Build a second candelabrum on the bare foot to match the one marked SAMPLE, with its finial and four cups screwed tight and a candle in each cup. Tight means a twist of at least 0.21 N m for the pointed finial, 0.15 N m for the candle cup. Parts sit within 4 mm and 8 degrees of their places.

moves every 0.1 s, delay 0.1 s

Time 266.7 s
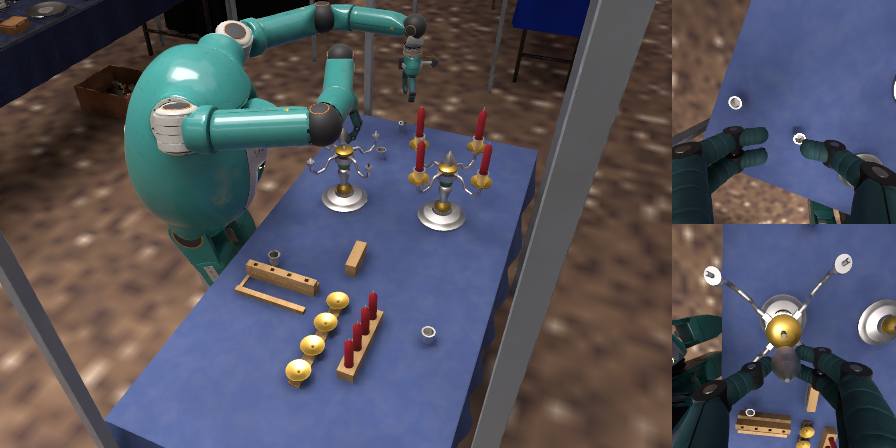C542 R504719595501600500598499480021t500481645i512520647m488519646e492665520 L559729666500600499501499400030t500524629i512477630m488477630e489673694

hold
hold
R501502504
R501506508
R501509510
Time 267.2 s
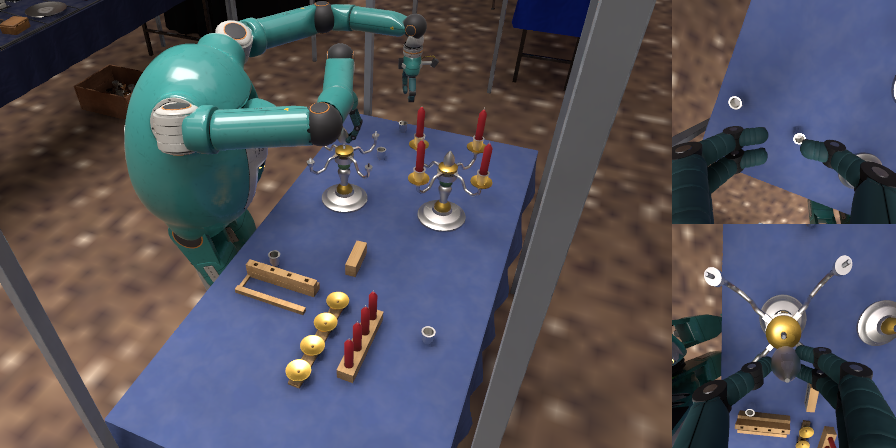C542 R504719595501600500598499480021t500481645i512520647m488519646e492665521 L559729666500600499501499400030t500524629i512477630m488477630e489673694

R501511510500500499500
R501508507
hold
R500501500
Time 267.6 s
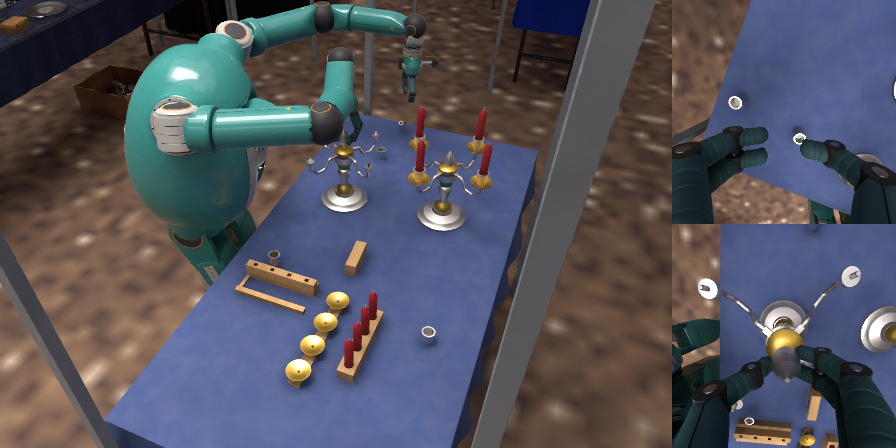C542 R504724599502600500598498480021t500481645i512520647m488518646e493667525 L559729666500600499501499400030t500524629i512477630m488477630e489673694

hold
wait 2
R500500500
hold
R500502500
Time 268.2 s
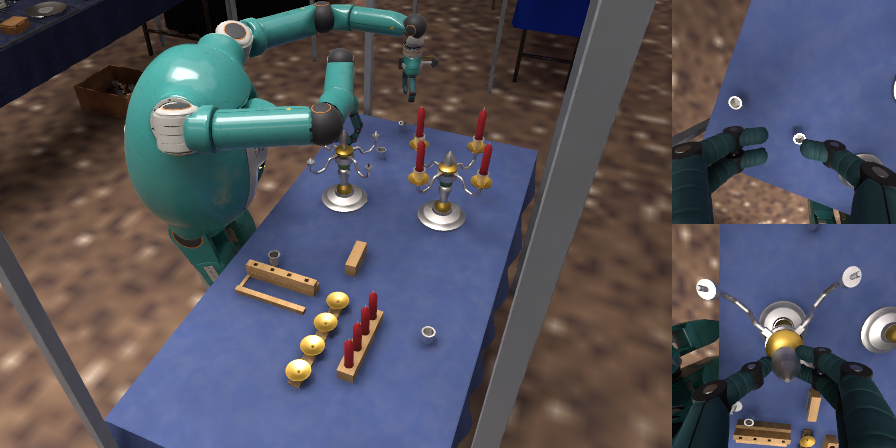C542 R504724599502600500598498480021t500481645i512520647m488518646e493667525 L559729666500600499501499400030t500524629i512477630m488477630e489673694

R500503500
R500504500
R500504500
R500503500
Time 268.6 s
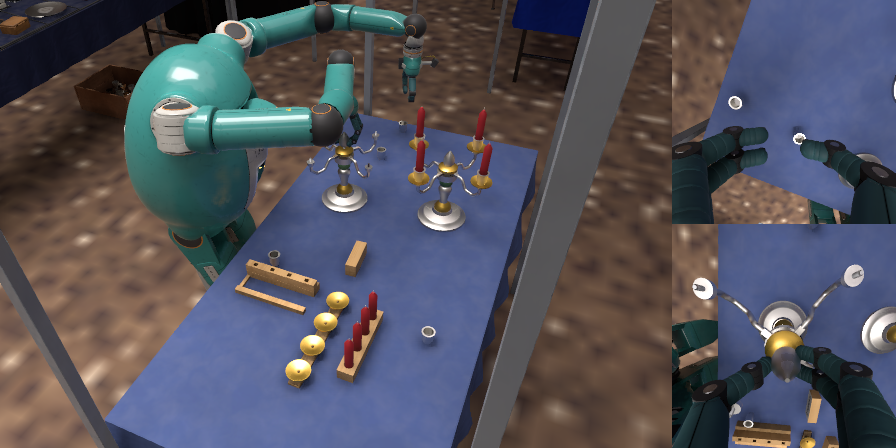C542 R505726599502600500598498480021t500481645i512520647m488518646e493668525 L559729666500600499501499400030t500524629i512477630m488477630e489673694

R500502500
hold
hold
R500501501501522500500t500527488i500475489m500479492
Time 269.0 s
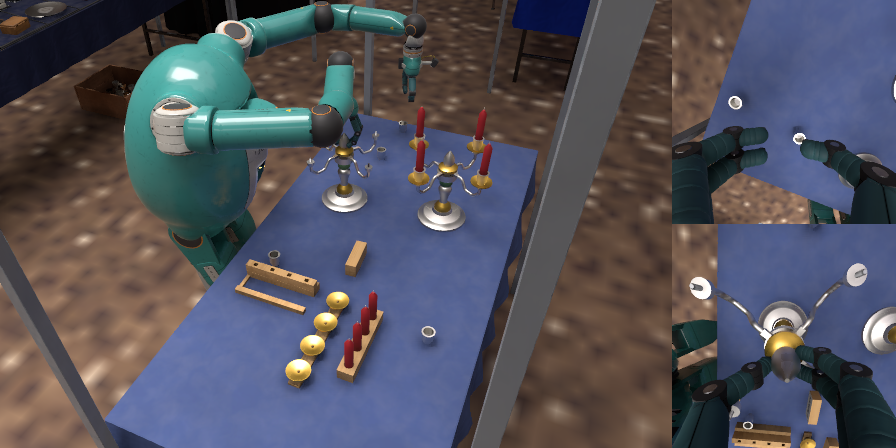C542 R504726599502600500598498480021t500481645i512520647m488518646e493669525 L559729666500600499501499400030t500524629i512477630m488477630e489673694

R500501501501545501500t500529486i500473488m500477491
R500501501501553501500t500529485i500473487m500477490
R500501501501554500500t500530485
R500501501501554500500
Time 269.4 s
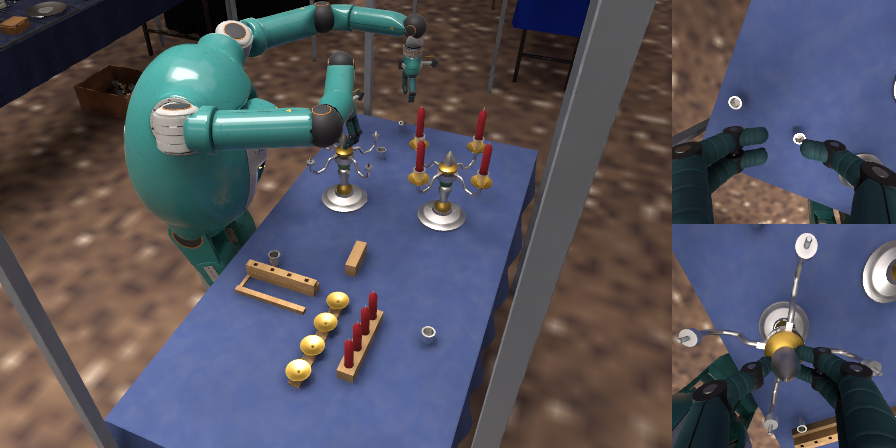C542 R505726600502600501568499427021t500481645i512520646m488518646e493669525 L559729666500600499501499400030t500524629i512477630m488477630e489673694

R501500501502554501500
R501500501502554501500 L500500500
R501500501501555500500
R501500501501555500500
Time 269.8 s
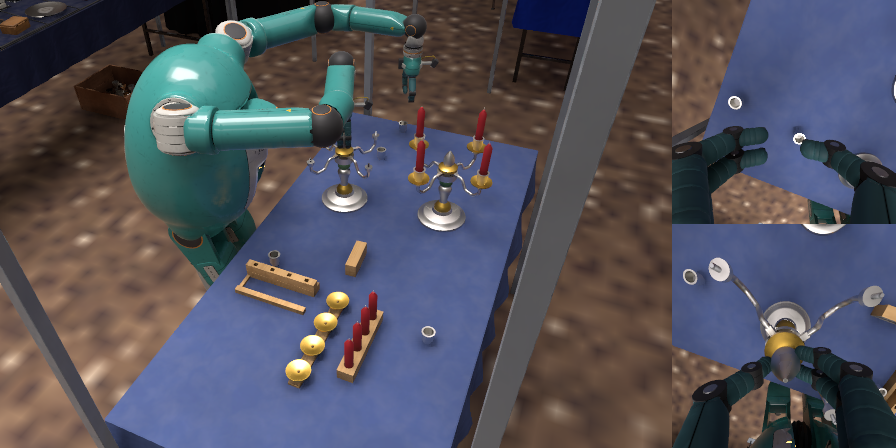C542 R505726600502600501494501400021t500481645i512519646m488518646e493669525 L559729666500600499501499400030t500524629i512477630m488477630e489673694

R502500500501554500500
R502500500502554501500
R502501500502554500500
R502501499501554500500
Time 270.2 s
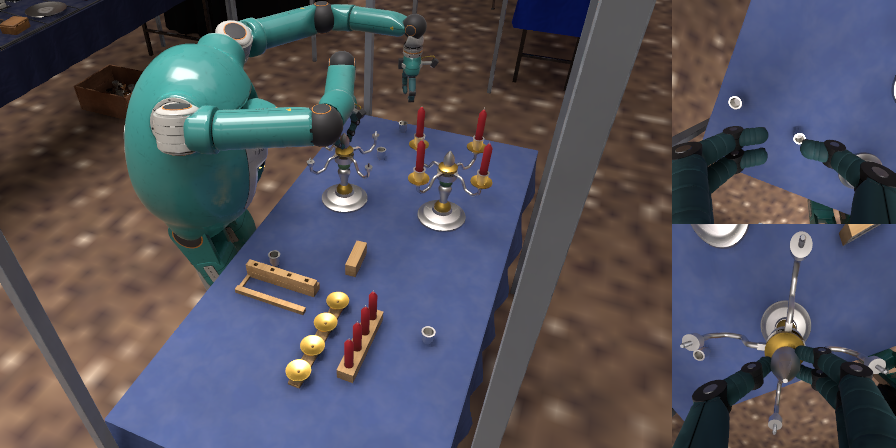C542 R505727600502600501423502436021t500481645i512519646m488518646e493669526 L559729666500600499501499400030t500524629i512477630m488477630e489673694

R501501499501555500500
R501501499501554500500
R501500498501554500500
R501500498501554500500
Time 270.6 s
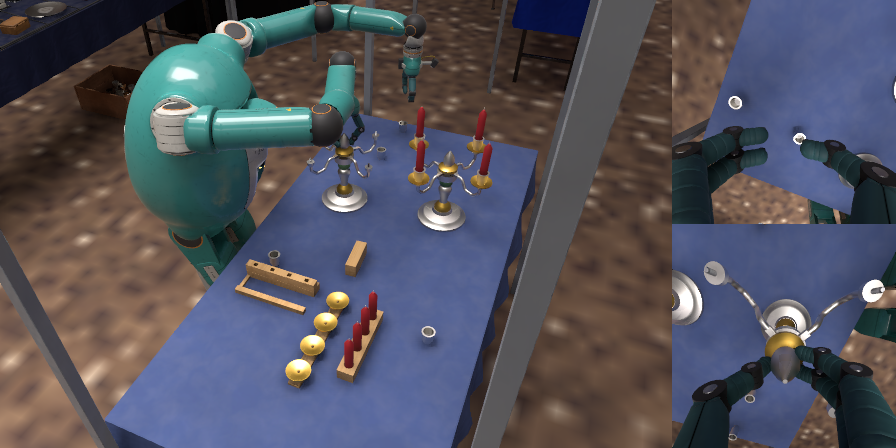C542 R506727600502600501401502511021t500481645i512519646m488518646e493669525 L559729666500600499501499400030t500524629i512477630m488477630e489673694

R501500498501554500500
R500500498501554500500
R500500498501550500500
R500500499501532500500
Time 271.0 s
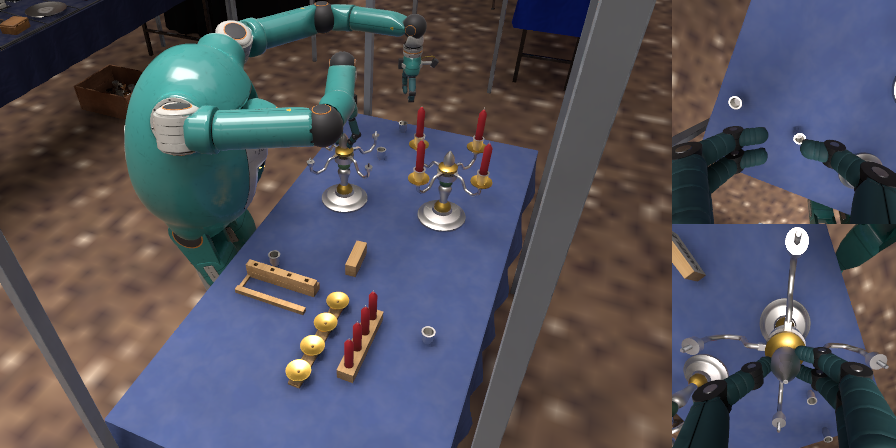C542 R506727599502600501439501579021t500481645i512519646m488518646e493669525 L559729666500600499501499400030t500524629i512477630m488477630e489673694

R500500499
R500500499500502500500
hold
hold
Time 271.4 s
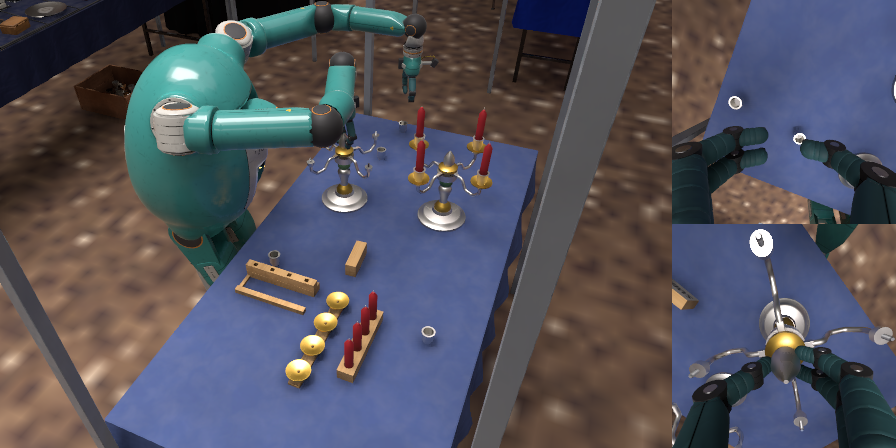C542 R506727599502600501455500589021t500481645i512520646m488518646e493669525 L559729666500600499501499400030t500524629i512477630m488477630e489673694

R500501499t500523490i500479492m500483494
Rt500508497i500493498m500494498
Rt500499500i500501500m500501500
Rt500498500i500502500m500502500
Rt500497500i500503500m500503500
Rt500496500i500503500m500503500
Rt500493500i500506500m500507500
Rm500507500
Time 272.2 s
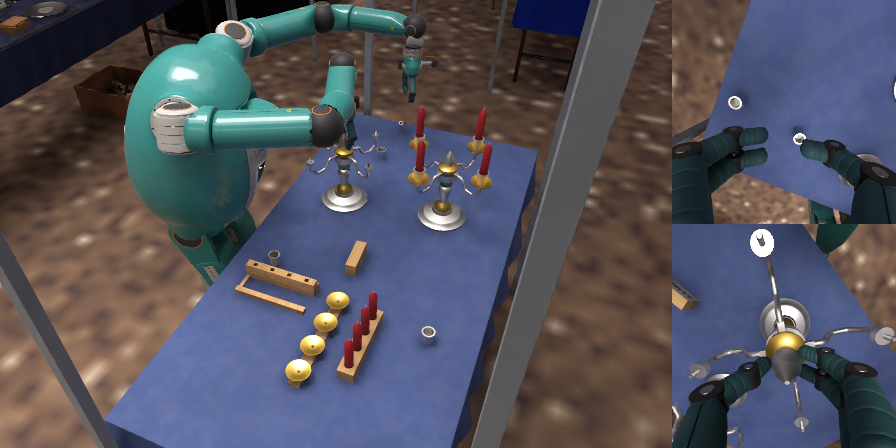C542 R506727599502600501455500589028t500478645i512523646m488522646e493669524 L559729666500600499501499400030t500524629i512477630m488477630e489673694

Ri500503500
Rm500502500
R500500501500496500500
R500500501500478500500
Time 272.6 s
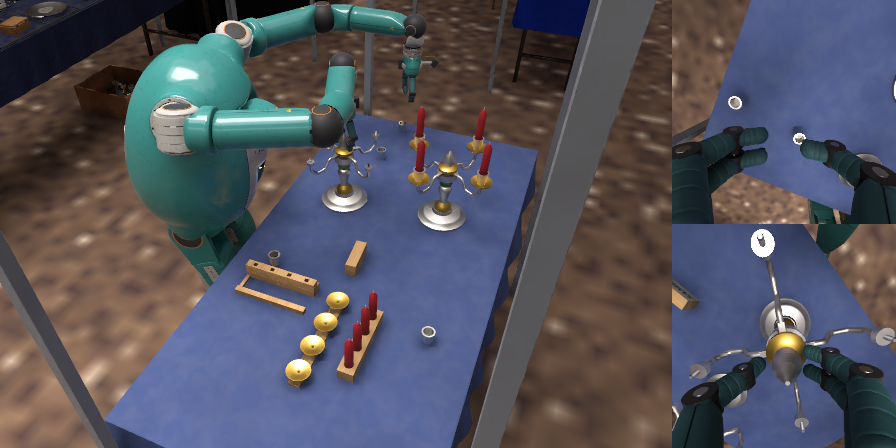C542 R506727599502600501455500589040t500472645i512528646m488529646e493669524 L559729666500600499501499400030t500524629i512477630m488477630e489673694

R500500501499458500500
R500500501499448499500
R500500501499447499500
R500500501499446499500
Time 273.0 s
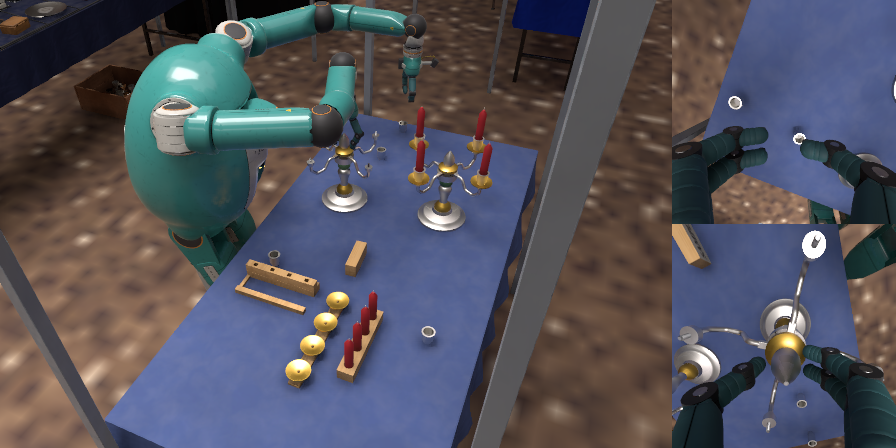C542 R506727599502600501417501555040t500471645i512528646m488529646e493669525 L559729666500600499501499400030t500524629i512477630m488477630e489673694

R500500502499446500500
R500499502499446500500
R499499501499446499500
R499499500499446499500
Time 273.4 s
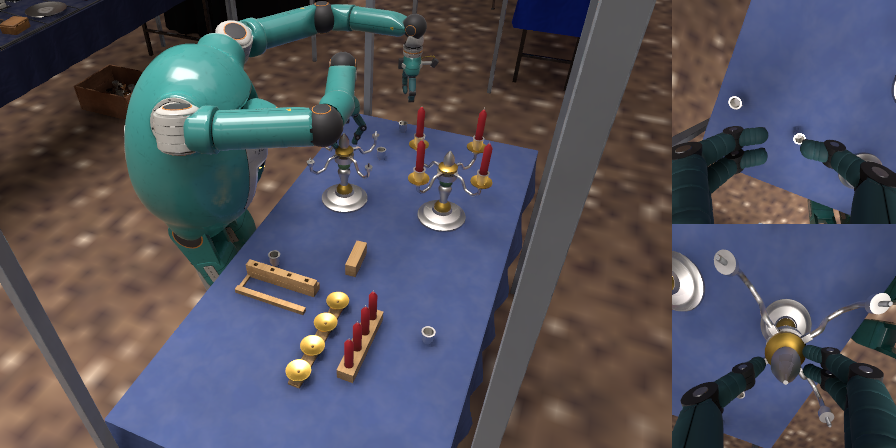C542 R506727600502600501403502478040t500471645i512528646m488529646e493669525 L559729666500600499501499400030t500524629i512477630m488477630e489673694

R499500500499447499500
R499500500499447499500
R499500500499447499500
R499500500499447500500
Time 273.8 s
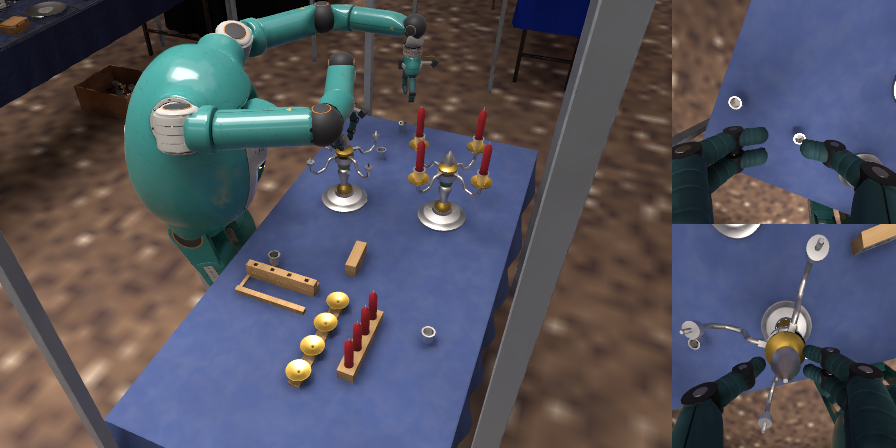C542 R505727600502600501449502414040t500471645i512528646m488529646e493668525 L559729666500600499501499400030t500524629i512477630m488477630e489673694

R499500500499446500500
R499500499499446499500
R500500499499446499500
R500500499499447499500
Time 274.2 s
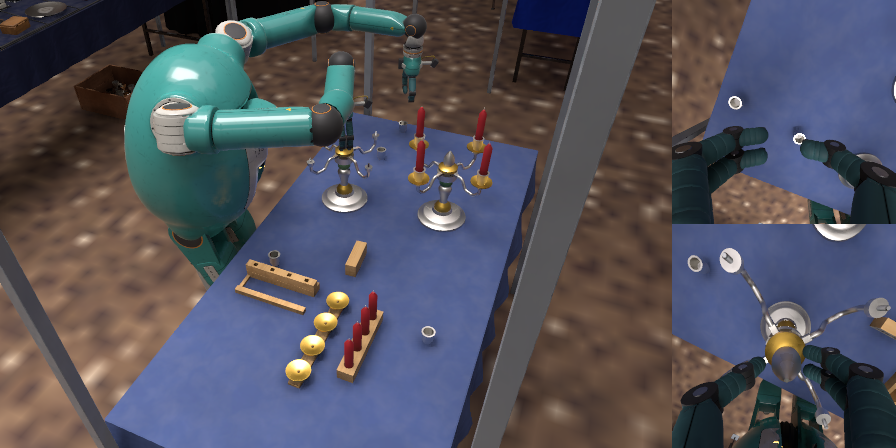C542 R505727600502600501527501404040t500471645i512528646m488529646e493668525 L559729666500600499501499400030t500524629i512477630m488477630e489673694

R499500499499446499500
R500500499499447500500
R500500499498447500500
R500500499499446499500
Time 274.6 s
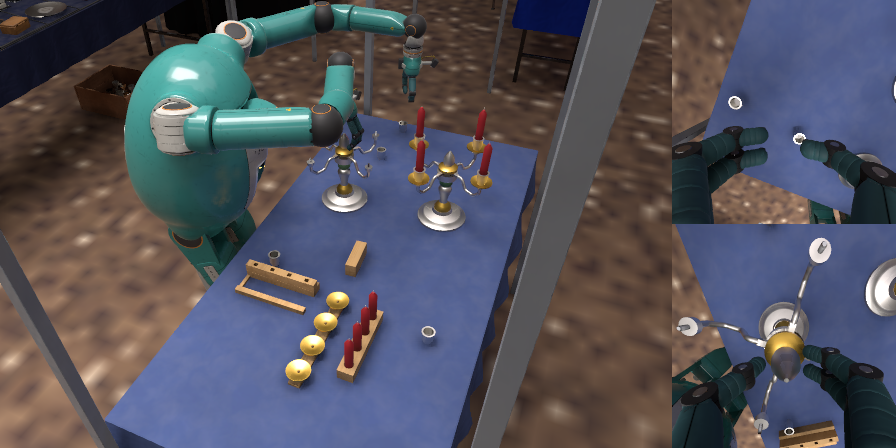C542 R505727599502600501588499452040t500471645i512528646m488529646e493668525 L559729666500600499501499400030t500524629i512477630m488477630e489673694

R500500499499446499500
R501500499499446500500
R501501499499446500500
R501501499499446499500
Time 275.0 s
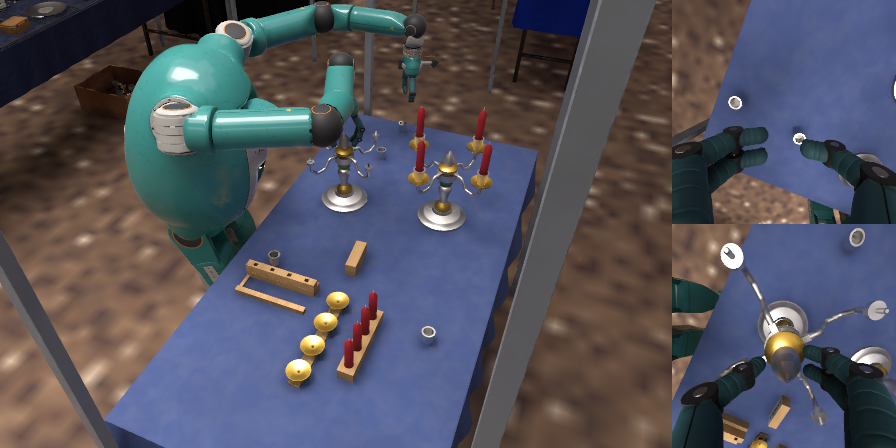C542 R505727599502600501595498530040t500471645i512528646m488529646e493668524 L559729666500600499501499400030t500524629i512477630m488477630e489673694

R501500499499450499500t500503500i500496500m500496500
R501499500499469500500t500504500i500495500m500495500
hold
Rt500504500i500495500m500495500
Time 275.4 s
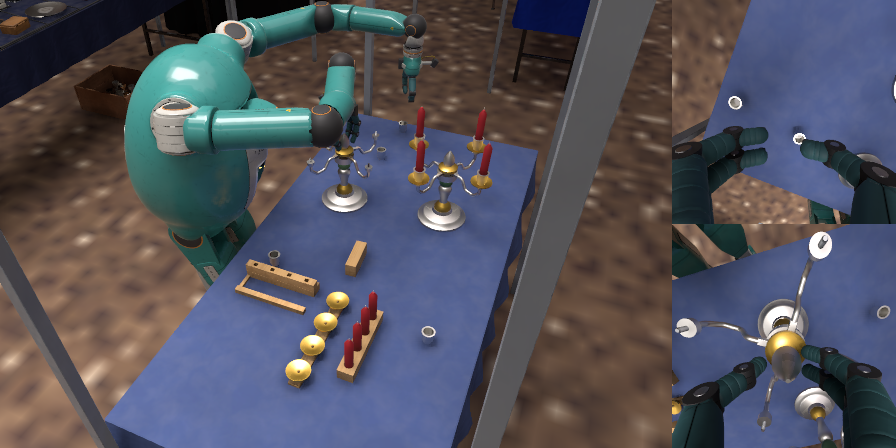C542 R505727599502600501556498583035t500473645i512526646m488526646e493668524 L559729666500600499501499400030t500524629i512477630m488477630e489673694

R500500500500501500500t500504500i500495500m500495500
Rt500504500
R500500500500501500500t500504500i500501500m500495500
R500500500500501500500t500499500i500501500m500495500
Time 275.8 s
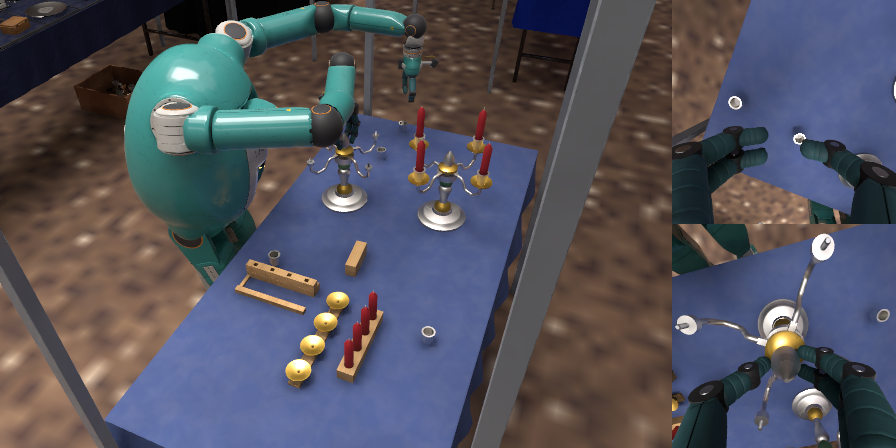C542 R505727599502600501556498583027t500478645i512522647m488521646e493668524 L559729666500600499501499400030t500524629i512477630m488477630e489673694

R500500500500505500500t500504499i500495499m500497499
R499500500500524500500t500516494i500485496m500488496
R498500500501543500500t500519493i500484495m500487495
R499500501501552500500t500520491i500483494m500485494
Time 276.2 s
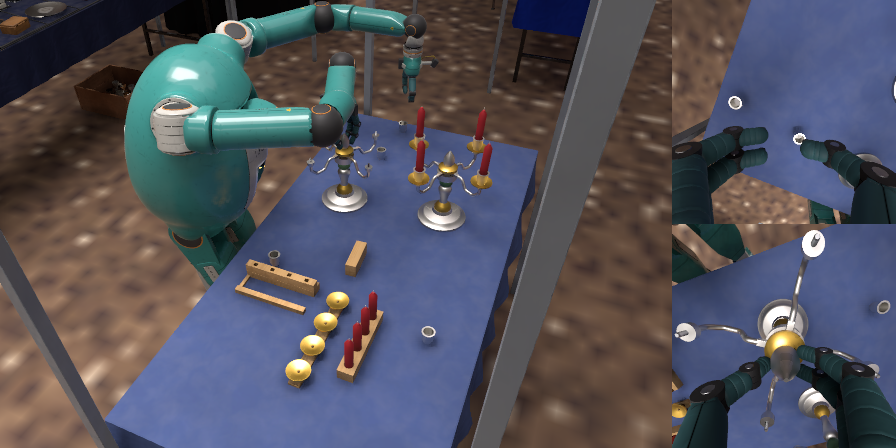C542 R505727599502600501568498573024t500479645i512521647m488519646e493668524 L559729666500600499501499400030t500524629i512477630m488477630e489673694

R499500501501554501500t500522490i500481493m500483493
R499500502502555501500t500524489i500480492m500482493
R499500502502555500500t500526487i500477491m500480492
R500500502501554500500t500529485i500475490m500478491
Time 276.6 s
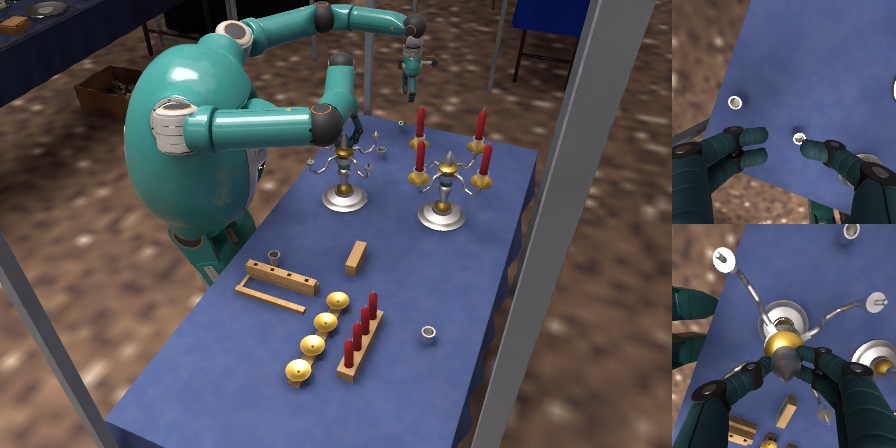C542 R505727599502600501600498502021t500481645i512520646m488518646e493668524 L559729666500600499501499400030t500524629i512477630m488477630e489673694

R500500502501554501500
R500500502501555501500
R501500502501555500500
R501500502501554500500
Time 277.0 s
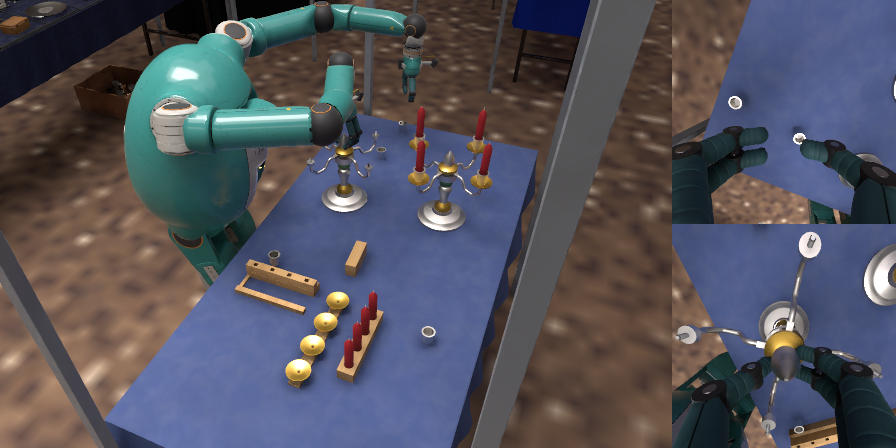C542 R504727599502600501570499428021t500481644i512520646m488517646e493668525 L559729666500600499501499400030t500524629i512477630m488477630e489673694

R502500502502554500500
R502500501502555500500e500504500
R502500501502555500500
R503500501502554501500
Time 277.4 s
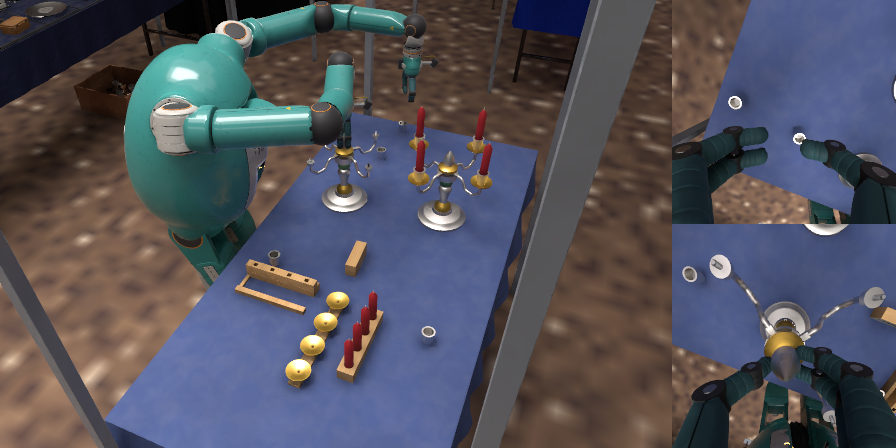C542 R505727600502600501496501400021t500481644i512520646m488517646e493668526 L559729666500600499501499400030t500524629i512477630m488477630e489673694

R503500500502555501500
R503500499501555500500
R503500499501555500500
R503500499501554500500
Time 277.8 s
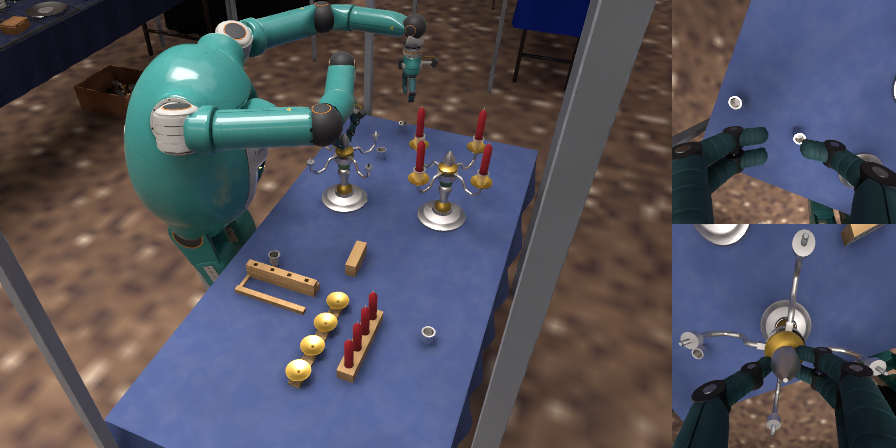C542 R505727600502600501424502435021t500481644i512520646m488517646e493668526 L559729666500600499501499400030t500524629i512477630m488477630e489673694

R502500498502555500500
R502500498501555500500
R502500498501554500500
R501500498501554500500
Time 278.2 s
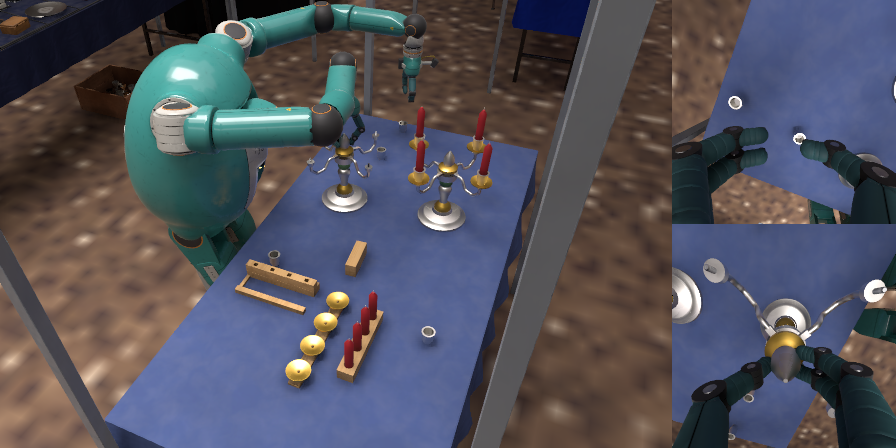C542 R506727600501600501401501510021t500481644i512520646m488517646e493668526 L559729666500600499501499400030t500524629i512477630m488477630e489673694

R501500497501554500500
R500500497501555500500
R500500497500551500500
R500500498500532500500
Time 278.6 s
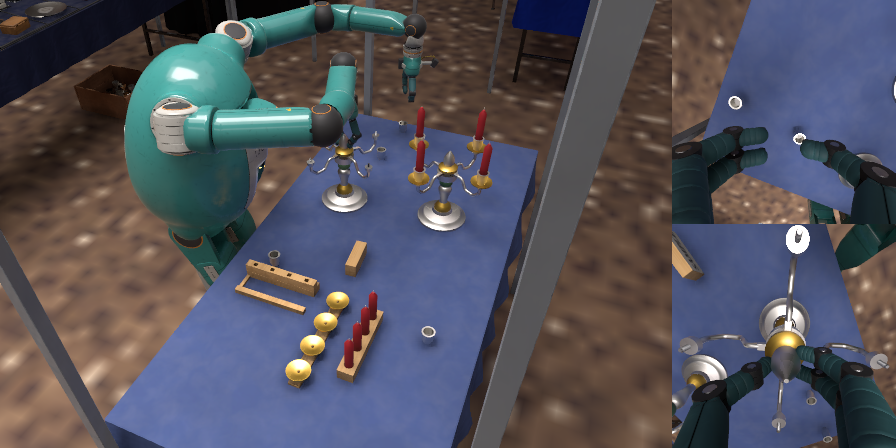C542 R506727599501600502431500573021t500481644i512520646m488517646e493668525 L559729666500600499501499400030t500524629i512477630m488477630e489673694

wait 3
Rt500515494i500487496m500489496
Rt500501500i500499500m500499500
Rt500499500i500501500m500501500
Rt500497500i500502500m500502500
Rt500496500i500503500m500503500
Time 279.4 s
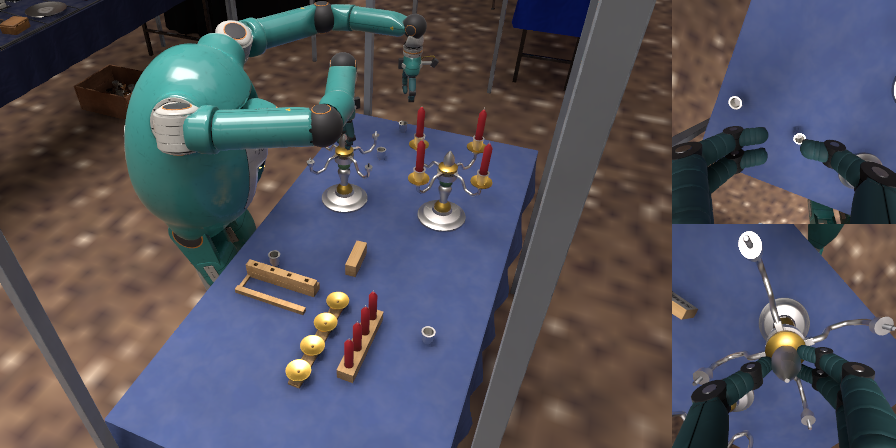C542 R506727599502600501464499593024t500480645i512522647m488519646e493668524 L559729666500600499501499400030t500524629i512477630m488477630e489673694

Rt500493500i500505500m500507500
Ri500505500m500508500
Rm500507500
Rt500498501i500501500m500503500
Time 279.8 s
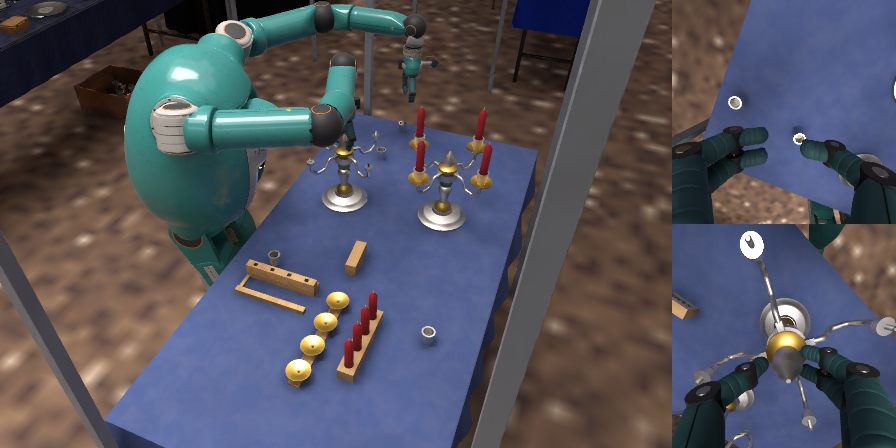C542 R506727599502600501464500593036t500473645i512527647m488525646e493668524 L559729666500600499501499400030t500524629i512477630m488477630e489673694

hold
R500500501500488500500
R500500501499466500500t500499500
R500499501499451499500
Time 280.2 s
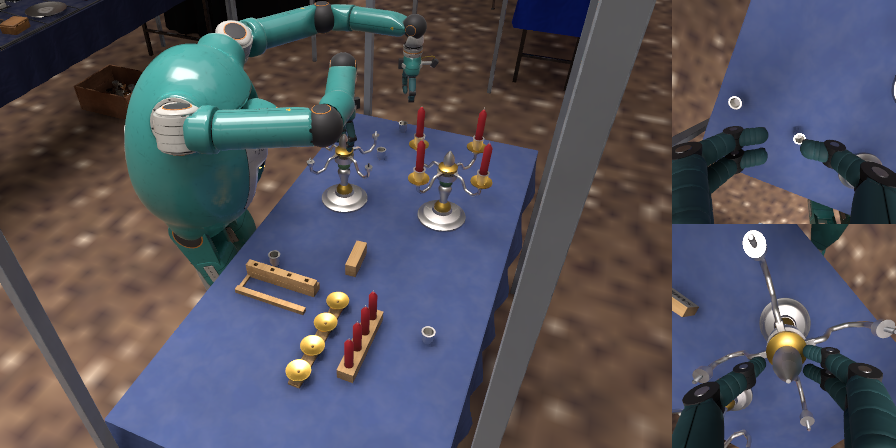C542 R506727599502600501457500590040t500471646i512528647m488529647e493668524 L559729666500600499501499400030t500524629i512477630m488477630e489673694

R500499502499447499500
R500500502499446499500
R499500501499445500500
R499500501499445500500
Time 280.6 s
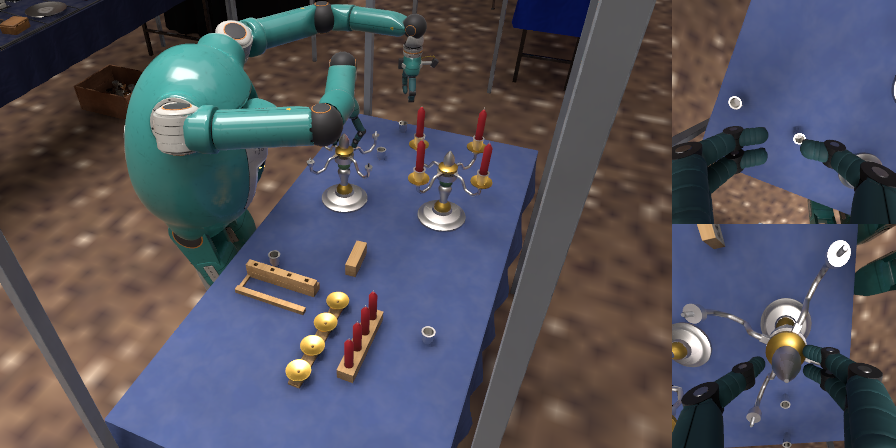C542 R506727599502600501407502536041t500471646i512528647m488529647e493668525 L559729666500600499501499400030t500524629i512477630m488477630e489673694

R499500501499445499500
R499500501499445499500
R499500500499445499500
R499500500499445499500
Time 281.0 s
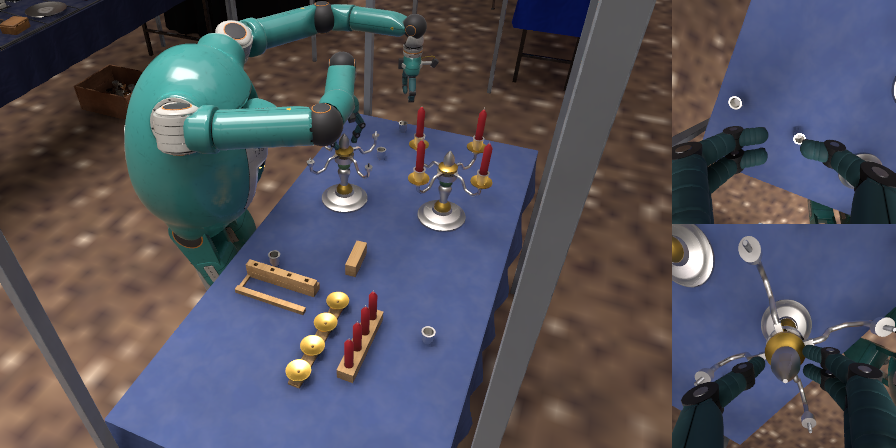C542 R505727600502600501410502456041t500471646i512528647m488529647e493668525 L559729666500600499501499400030t500524629i512477630m488477630e489673694

R499500500499445499500
R499500500498445500500
R499500500498445500500
R500500500499445499500
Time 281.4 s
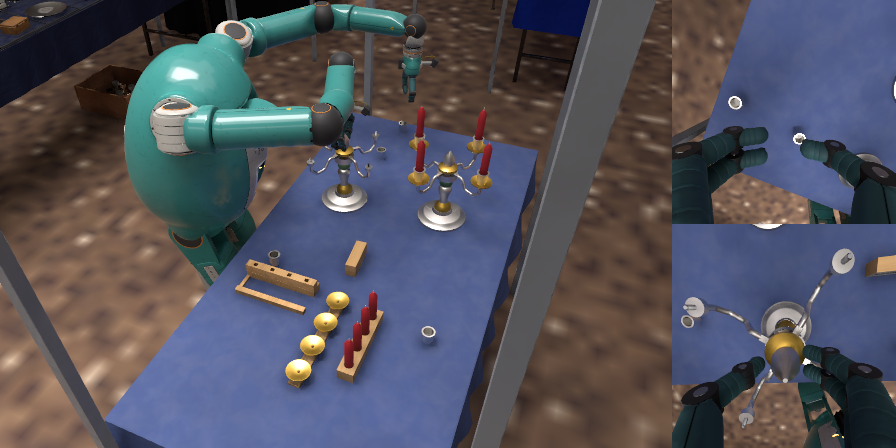C542 R505727600502600501472501404041t500471646i512528647m488529647e493668525 L559729666500600499501499400030t500524629i512477630m488477630e489673694

R500500499499446499500
R499500498499445500500
R499500498499446500500
R499501499499445500500
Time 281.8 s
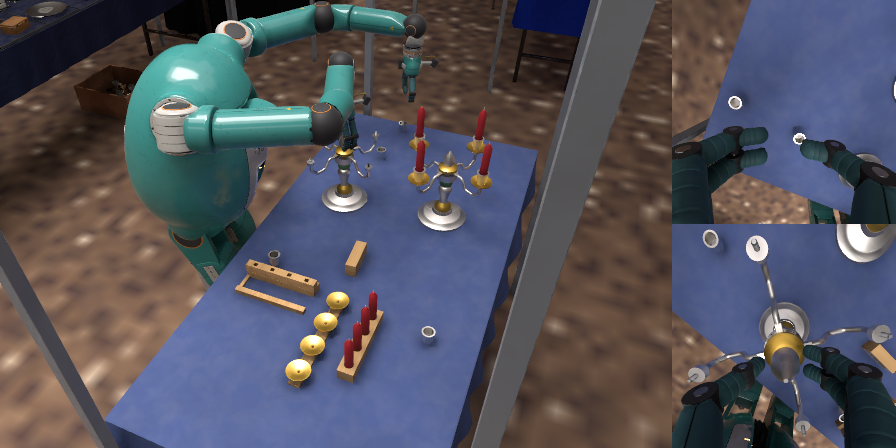C542 R505727600502600501551500414041t500471646i512528647m488529647e493668525 L559729666500600499501499400030t500524629i512477630m488477630e489673694

R500501500499445499500
R500500499499445499500
R500500499499445500500
R500500499499445500500
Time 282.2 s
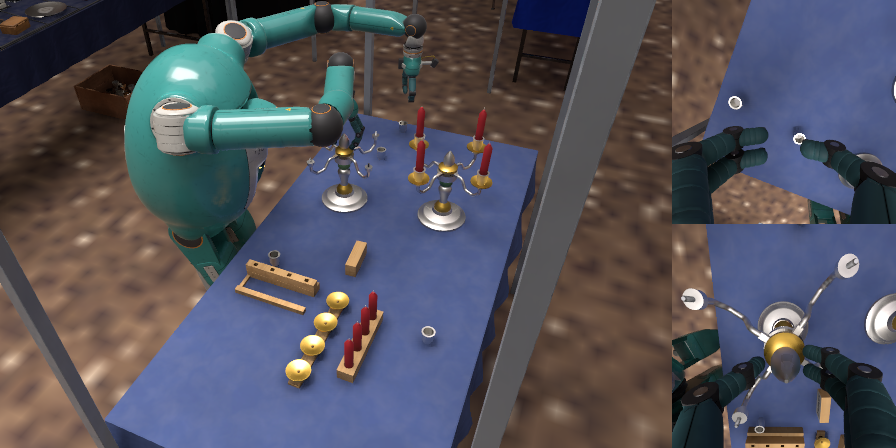C542 R505727599502600501598498479041t500471646i512528647m488529647e493668524 L559729666500600499501499400030t500524629i512477630m488477630e489673694

R501500499499446499500
R501499500499446499500
R501500500499445500500
R501500500499457500500t500505500i500494500m500495500
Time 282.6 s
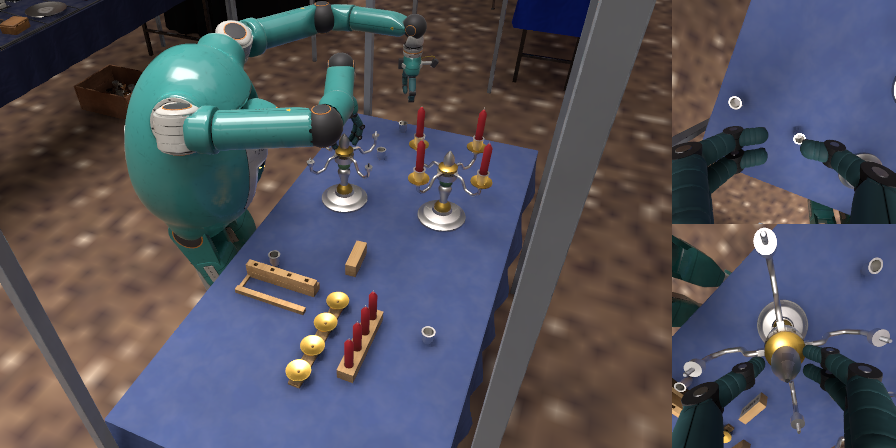C542 R505727599502600501582497557041t500471646i512528647m488529647e493668524 L559729666500600499501499400030t500524629i512477630m488477630e489673694

R501500499499480500500
Rt500505500i500494500m500495500
R500500500500501500500t500505500i500494500m500495500
Rt500505500i500499499m500495500
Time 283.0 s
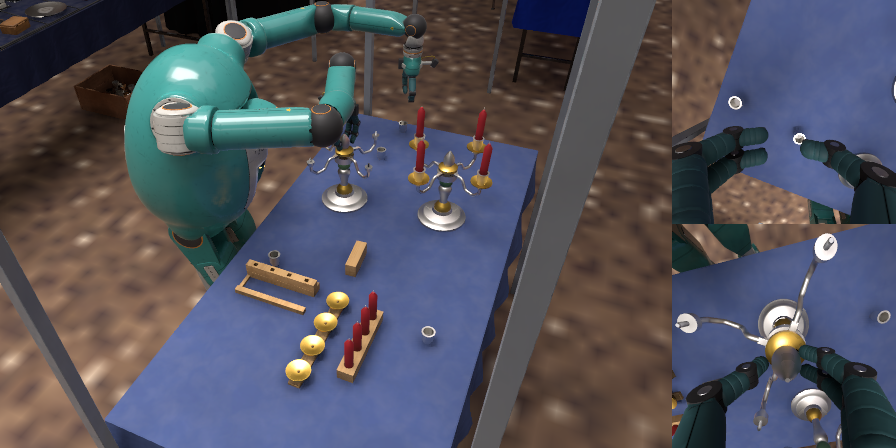C542 R505727599502600501554498584032t500475646i512524647m488524646e493668524 L559729666500600499501499400030t500524629i512477630m488477630e489673694

Rt500505500m500495500
R499500500500501500500t500501500i500500499m500495500
Rt500502500i500498500m500499500
R499500500500513500500t500513495i500489497m500491497
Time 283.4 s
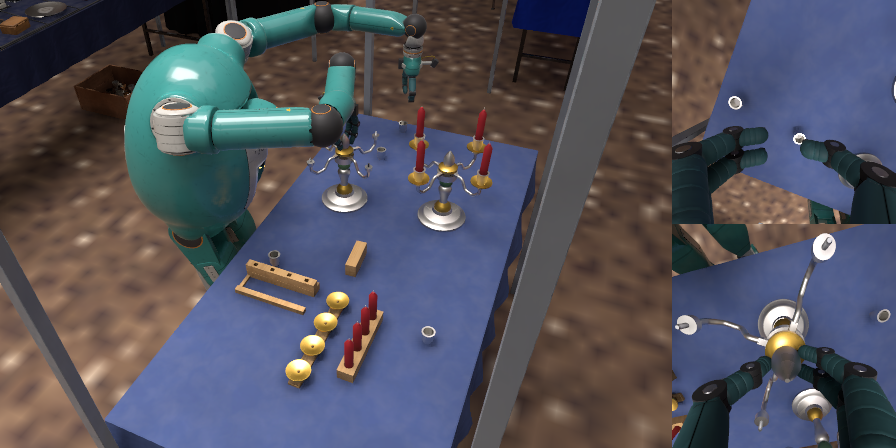C542 R505727599502600501556498583026t500479646i512524647m488520647e493668524 L559729666500600499501499400030t500524629i512477630m488477630e489673694

R499501501501535500500t500525488i500480493m500482492
R499500501501550500500t500532482i500474489m500475488
R499500501501554501500t500526487i500479492m500480491
R500500501501554501500t500524489i500480493m500481493
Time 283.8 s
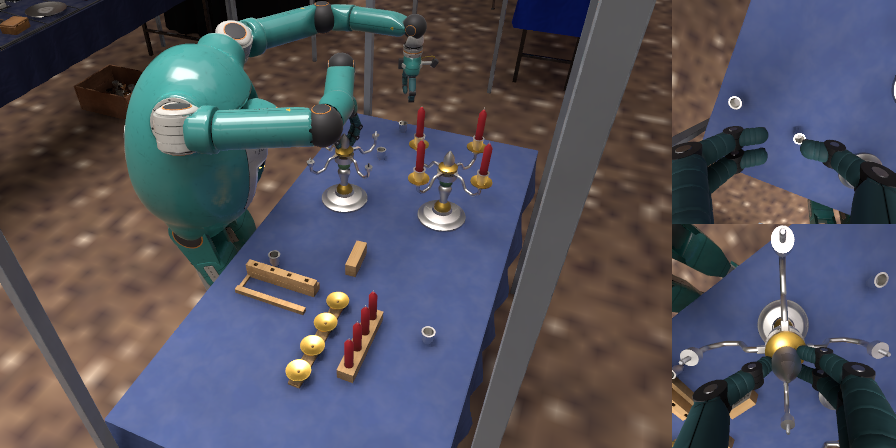C542 R505727599502600501586498551022t500481645i512521646m488519646e493668524 L559729666500600499501499400030t500524629i512477630m488477630e489673694

R500500501501554500500t500527486i500478491m500479491
R500500501501555500500t500528485i500476491m500478491
R501500502501554500500t500530484i500475490m500476490
R501500502501555500500
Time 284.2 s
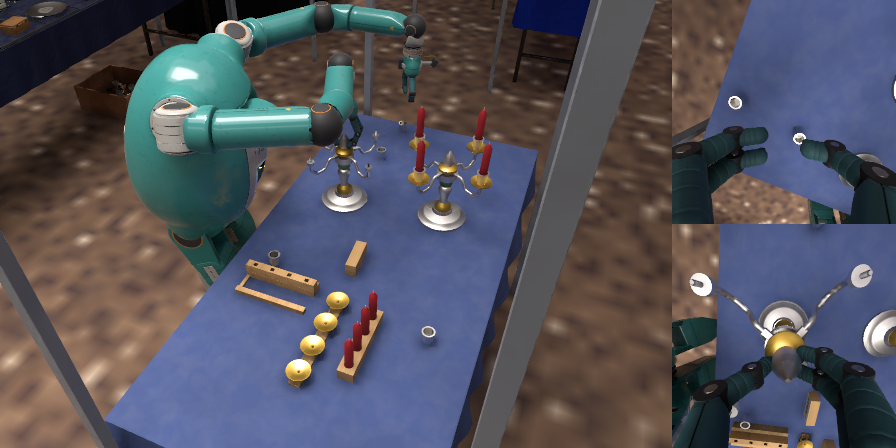C542 R504727599502600501596498473022t500481645i512521646m488519646e493668525 L559729666500600499501499400030t500524629i512477630m488477630e489673694

R501500501502555500500e500504500
R502499501502555501500
R502499501502554501500
R502500500501555500500
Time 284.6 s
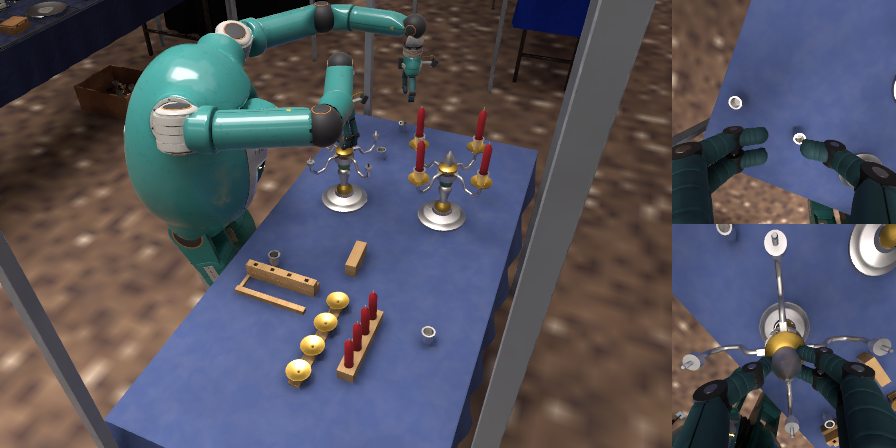C542 R504727600502600501546500411022t500481645i512521646m488519646e493669525 L559729666500600499501499400030t500524629i512477630m488477630e489673694

R502500500501554500500
R502500500501555501500
R502499500502555501500
R502499499502555500500
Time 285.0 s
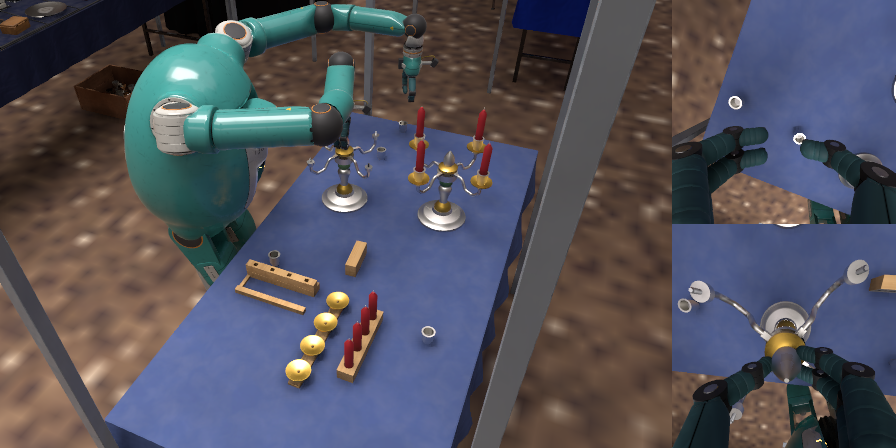C542 R505727600502600500467501406022t500481645i512521646m488519646e493669526 L559729666500600499501499400030t500524629i512477630m488477630e489673694

R502499499502554500500
R502499499501555500500
R501499498501555500500
R501499498501554500500
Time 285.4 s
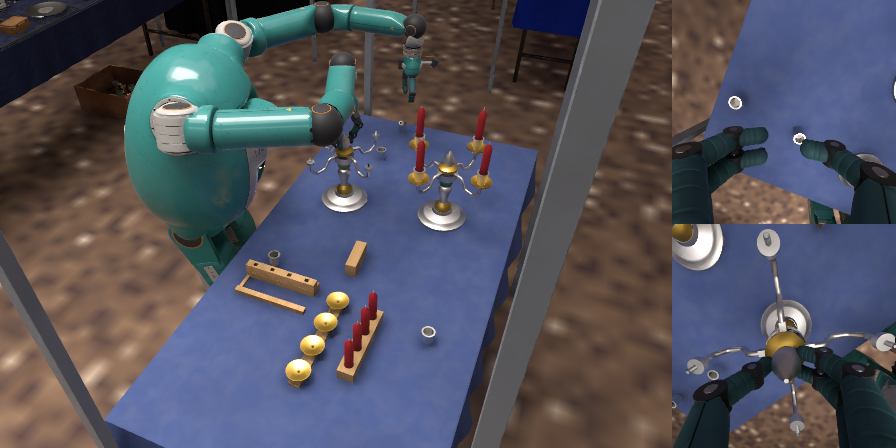C542 R506727600501600501413502450021t500481645i512521646m488519646e493669526 L559729666500600499501499400030t500524629i512477630m488477630e489673694

R501499498501554500500
R500499498501555500500
R500500498501555500500
R499500499501554500500
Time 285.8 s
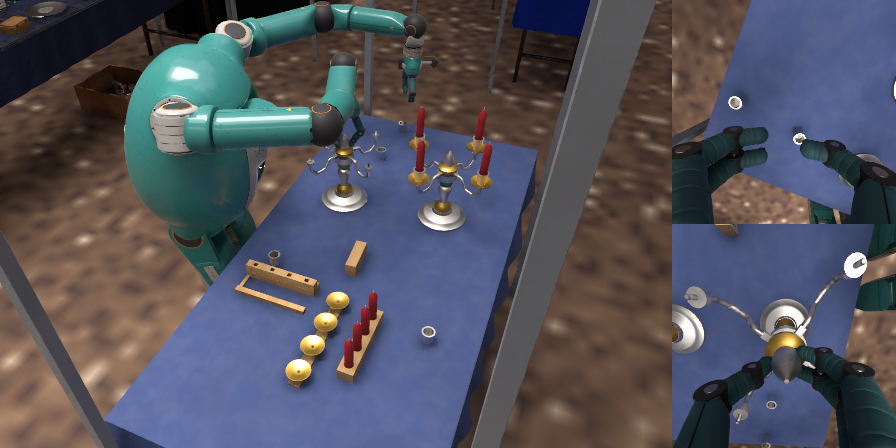C542 R506727599501600501408501539021t500481645i512521646m488519646e493668525 L559729666500600499501499400030t500524629i512477630m488477630e489673694

R499499499501554500500
R499499499501542500500
R499499500500520500500
R499499500
